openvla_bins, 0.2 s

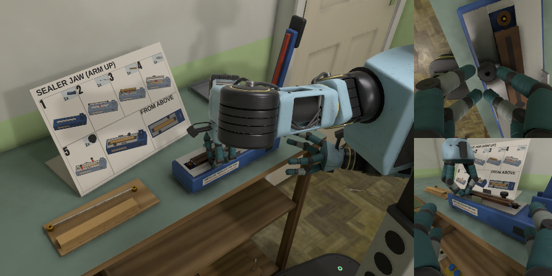R 235 36 1048, -98 -13 13, 18 -60 78, 112, tips 19 -66 131, 19 66 131, -19 66 131, -19 -66 131. L 33 56 1026, -4 78 63, -36 -59 72, 24, tips 17 23 130, 19 -17 130, -19 -8 130, -19 8 130. Base. Camera 757, 4 -79 -62

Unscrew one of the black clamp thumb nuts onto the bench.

128 128 128 128 128 128 255 128 128 128 128 128 128 128 128 128 128 128 128 128 128 128 128 128 128 58 128 128 128 128 128 128 128 128 128 128 128 128 128 128 128
